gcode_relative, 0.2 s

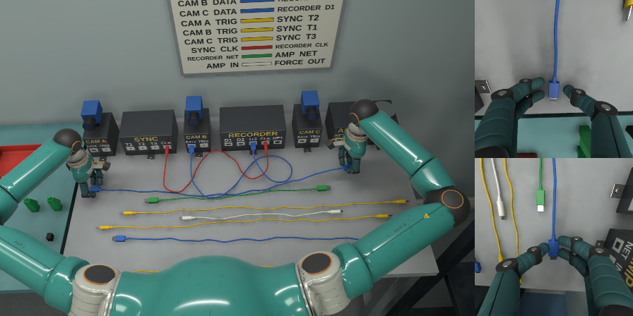R 502 -402 860, 0 -1 -100, 99 12 0, 12, tips 0 -16 145, 12 14 146, -12 13 147. L 511 380 797, 0 0 -100, -100 10 0, 28, tips 0 23 146, 12 -22 146, -12 -22 146. Base. Camera -201 -72 1913, 58 0 -81, -4 -100 -3

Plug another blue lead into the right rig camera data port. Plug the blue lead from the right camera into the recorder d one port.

T1 G91 G1 X0.0 Y0.0 Z0.0 A0.0 B0.0 C0.0 S0.0
T2 G91 G1 X0.3 Y0.1 Z-0.4 A0.0 B0.0 C0.0 S23.2
T2 M100 (thumb) 0.0 -4.3 -0.2
T2 M100 (index) 0.0 4.1 0.0
T2 M100 (middle) 0.0 4.5 -0.6
